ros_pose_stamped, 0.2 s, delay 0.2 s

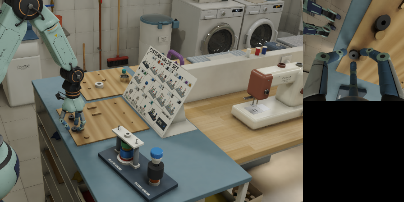R 336 104 35, 0 0 -100, 100 5 0, 37, tips 0 -27 147, 23 14 146, -23 13 147. Base. Camera 73 -1218 902, 37 79 -48, 92 -39 6
pose: {position: {x: 0.3357, y: 0.1038, z: 0.0350}, orientation: {x: 0.689, y: 0.725, z: 0.000, w: 0.000}}
gripper: {position: 0.0374}
thumb: {thumb_x: 0.0000, thumb_y: -0.0268, thumb_z: 0.1466}
index: {index_x: 0.0234, index_y: 0.0136, index_z: 0.1464}
middle: {middle_x: -0.0229, middle_y: 0.0129, middle_z: 0.1465}
base: {forward: 0.0000, left: 0.0000, turn_left: 0.000}

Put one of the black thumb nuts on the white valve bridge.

pose: {position: {x: 0.3358, y: 0.1027, z: 0.0272}, orientation: {x: 0.689, y: 0.725, z: 0.000, w: 0.001}}
gripper: {position: 0.0363}
thumb: {thumb_x: 0.0000, thumb_y: -0.0260, thumb_z: 0.1467}
index: {index_x: 0.0225, index_y: 0.0127, index_z: 0.1465}
middle: {middle_x: -0.0226, middle_y: 0.0132, middle_z: 0.1464}
base: {forward: 0.0000, left: 0.0002, turn_left: 0.000}
